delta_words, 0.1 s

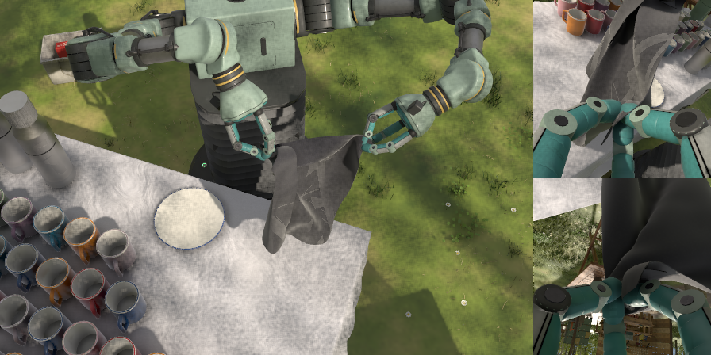R -42 859 636, 38 79 -49, 91 -21 37, 1, tips 0 -8 144, 3 7 142, -8 -4 141. L 165 917 694, -85 41 -33, -52 -74 42, 0, tips 0 5 143, 6 -4 145, -6 -2 144. Camera 1278, -4 83 56, 100 5 0

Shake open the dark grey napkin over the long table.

R left 8 down 23 away 10 tipnear 2 ccw 5 open 21t500522485i478482479m526494481 L left 7 up 46 near 12 tipaway 1 cw 4 tipright 8 open 29t500480486i470517473m528515475
